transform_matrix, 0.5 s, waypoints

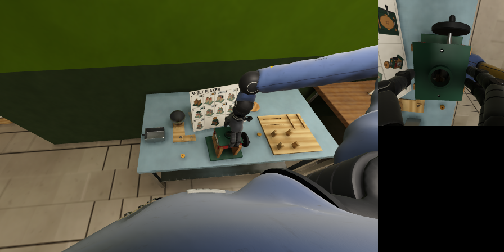R 471 -333 171, 0 0 -100, -100 7 0, 114, tips 0 -70 177, 15 67 178, -15 67 178. Base. Camera 124 -23 891, 53 -11 -84, -20 -98 0
matrix: -0.072 -0.997 -0.003 0.471 -0.997 0.072 0.002 -0.333 -0.001 0.003 -1.000 0.171; gripper: 0.114; thumb: 0.000 -0.070 0.177; index: 0.015 0.067 0.178; middle: -0.015 0.067 0.178
base: 0.000 0.000 0.000

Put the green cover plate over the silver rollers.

matrix: -0.072 -0.997 -0.003 0.472 -0.997 0.072 0.002 -0.333 -0.001 0.003 -1.000 0.165; gripper: 0.100; thumb: 0.000 -0.054 0.178; index: 0.015 0.053 0.179; middle: -0.015 0.053 0.179
